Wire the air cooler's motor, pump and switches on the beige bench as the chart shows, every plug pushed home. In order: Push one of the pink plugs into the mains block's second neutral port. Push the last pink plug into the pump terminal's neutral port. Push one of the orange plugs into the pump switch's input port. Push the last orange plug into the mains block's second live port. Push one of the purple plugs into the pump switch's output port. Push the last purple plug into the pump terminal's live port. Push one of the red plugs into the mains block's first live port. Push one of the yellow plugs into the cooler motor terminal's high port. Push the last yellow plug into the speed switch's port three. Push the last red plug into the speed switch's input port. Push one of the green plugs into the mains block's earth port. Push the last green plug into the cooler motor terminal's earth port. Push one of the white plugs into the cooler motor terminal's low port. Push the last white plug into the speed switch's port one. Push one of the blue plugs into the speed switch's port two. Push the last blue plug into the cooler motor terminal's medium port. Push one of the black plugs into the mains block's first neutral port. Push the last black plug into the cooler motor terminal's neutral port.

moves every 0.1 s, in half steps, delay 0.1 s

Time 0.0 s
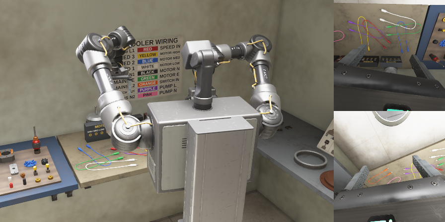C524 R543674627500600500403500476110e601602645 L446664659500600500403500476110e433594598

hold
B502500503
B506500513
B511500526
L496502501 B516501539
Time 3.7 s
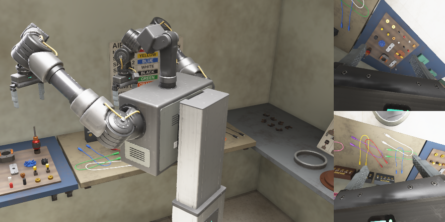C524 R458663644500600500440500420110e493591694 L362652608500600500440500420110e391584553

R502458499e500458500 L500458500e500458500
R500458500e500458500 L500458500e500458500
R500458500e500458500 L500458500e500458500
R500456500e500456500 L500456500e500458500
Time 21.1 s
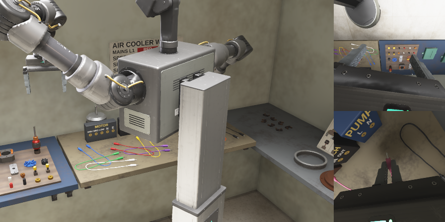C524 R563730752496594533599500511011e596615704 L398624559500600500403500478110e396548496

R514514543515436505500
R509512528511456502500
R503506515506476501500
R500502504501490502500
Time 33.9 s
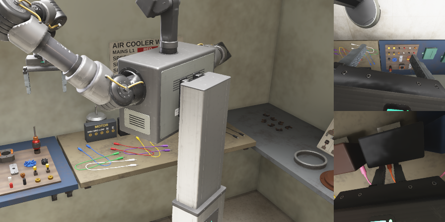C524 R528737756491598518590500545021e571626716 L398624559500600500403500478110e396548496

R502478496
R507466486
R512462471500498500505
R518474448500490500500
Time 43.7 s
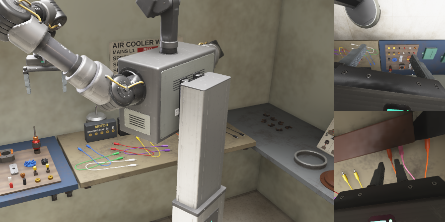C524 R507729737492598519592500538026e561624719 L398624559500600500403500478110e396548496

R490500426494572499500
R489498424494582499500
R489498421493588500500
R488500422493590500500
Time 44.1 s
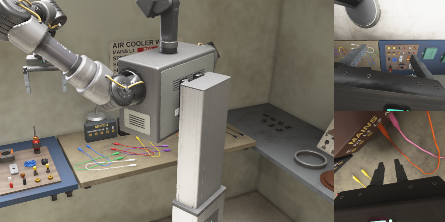C524 R505729721502599517599501486026e553628720 L398624559500600500403500478110e396548496

R489502424494588502500e452516503
R489502424492590503500e458512501
R490502423493590504500
R490502423496588505500
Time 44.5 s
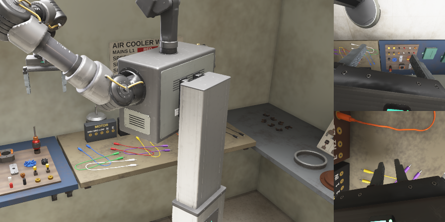C524 R503729705508599508571500430026e545631720 L398624559500600500403500478110e396548496

R491500427496584505500
R490500437496576505500
R492500455498556504500
R496500472498534501500
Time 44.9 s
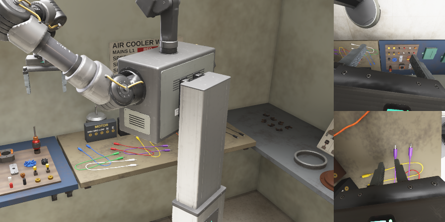C524 R501729691507600502523500403026e542635719 L398624559500600500402500478110e396548496

R497500485498516501500
hold
hold
R500500500500500500500
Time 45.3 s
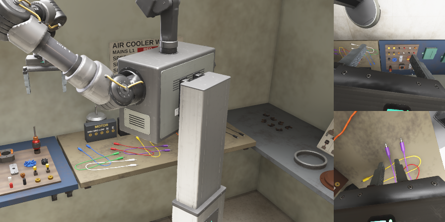C524 R501729688507600500512500401026e541635719 L398624559500600500403500478110e396548496

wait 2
R507512503500498500500
R510528505
R516550506500496500500e508518495
R516564506500496500500
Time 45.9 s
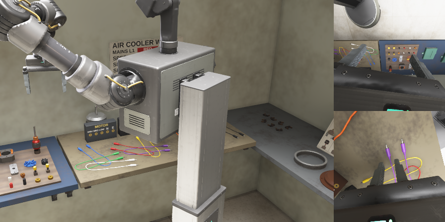C524 R502733689507600500513500401026e543638718 L398624559500600500402500478110e396548496

R510564505
R504554500
R499534498
R499518498501500502481
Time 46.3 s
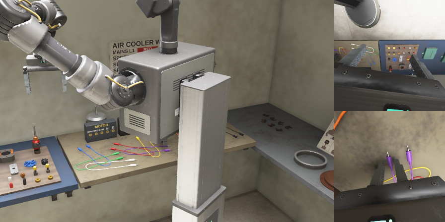C524 R504746690507600500515499401026e543643716 L398624559500600500403500478110e396548496

hold
R500502500500500500500
hold
hold
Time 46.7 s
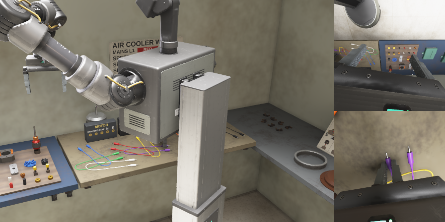C524 R504747690507600501515500401011e543644716 L398624559500600500403500478110e396548496

R500500500
R500498500500500500496
R503480501
R501454502
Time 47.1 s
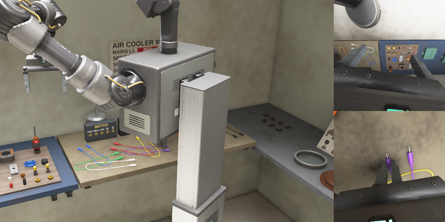C524 R504747690507600501515500401011e543643717 L398624559500600500402500478110e396548496

R498412504
R492376510500496500500e498418523
R486360526501488497500e492402524
R483356540500482496500e495402518
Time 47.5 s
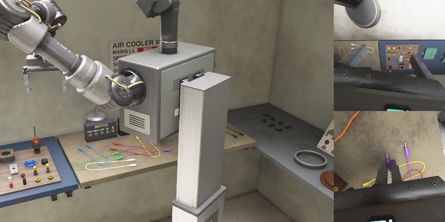C524 R503727691506600501517500401011e544628721 L398624559500600500403500478110e396548496

R479356549501472494500e500412512
R475356557501458494500e494396509
R472356563501448494500e487374501
R470352565503442493500e486358493
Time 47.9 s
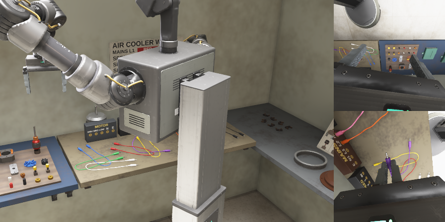C524 R498697702508600504540500408011e544607722 L398624559500600500403500478110e396548496

R467344567503436493500e487350480
R465352571506432494500e487352468
R464366576506430494500e484358458
R466380572507428496500e488380455
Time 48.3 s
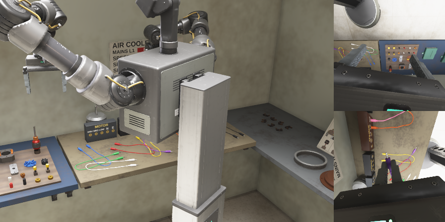C524 R491667716509599510576500436011e541577716 L398624559500600500403500478110e396548496

R470390565507428496500e493404457
R478406547508428497500e506434465
R486418530507428500500e519454474
R494430513507428500500
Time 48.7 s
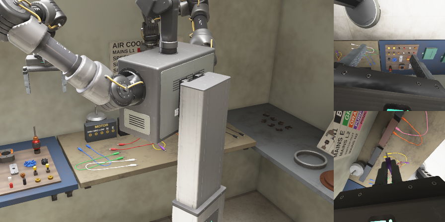C524 R485645728504598518598500482011e542562709 L398624559500600500402500478110e396548496

R498434504507428500500
R499440498507434500500
R499446498506442501500
R497450499503458501500
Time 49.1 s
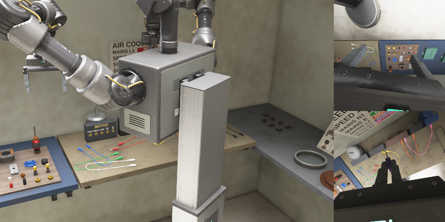C524 R485632728493597522595500530011e550558706 L398624559500600500402500478110e396548496

R497454499500476500500
R500460500
R502468499500498500500e502480484
R500478500
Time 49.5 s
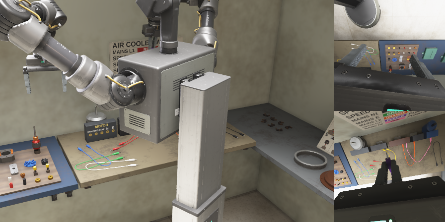C524 R484623728489597521589500545011e552555703 L398624559500600500403500478110e396548496

hold
hold
hold
R500500500
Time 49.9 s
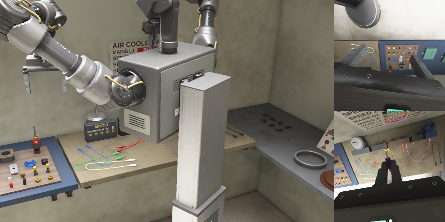C524 R484621728489597521589500545011e552554703 L398624559500600500403500478110e396548496

hold
hold
hold
hold
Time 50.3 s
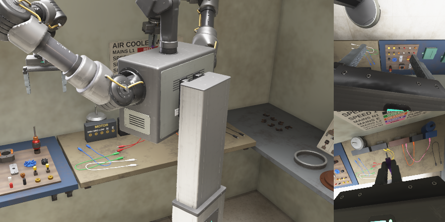C524 R484621728489597521589500545011e552554703 L398624559500600500403500478110e396548496

hold
R500494496498498504500
R500482488495492510500
R499450472486480526500
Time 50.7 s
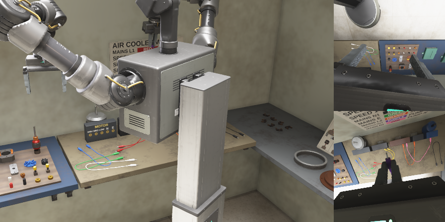C524 R484620727486597520588504547011e554554703 L397624559500600500402500478110e396548496

R498420453474468541500
R501398435461458554500
R502394425453452557500
R498408427450454551500
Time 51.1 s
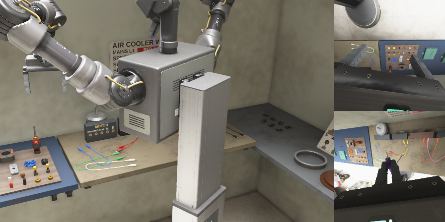C524 R484601715453587488565544562011e572563704 L398624559500600500402500478110e396548496

R495430437455460541500
R494462458467472526500
R496484476481484515500
R499496491492494505500
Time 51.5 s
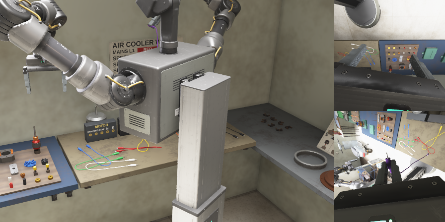C524 R484591706442570458540570559011e576571706 L397624559500600500403500478110e396548496

R502498496
hold
hold
hold
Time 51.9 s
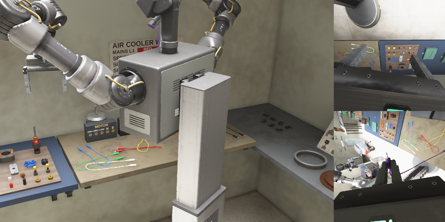C524 R484591705442569457539571559011e576572707 L398624559500600500403500478110e396548496

hold
hold
hold
hold
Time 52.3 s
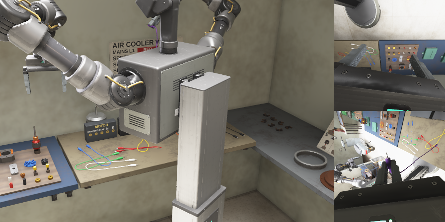C524 R484591705442569457539570559011e576572707 L398624559500600500402500478110e396548496

hold
hold
hold
hold
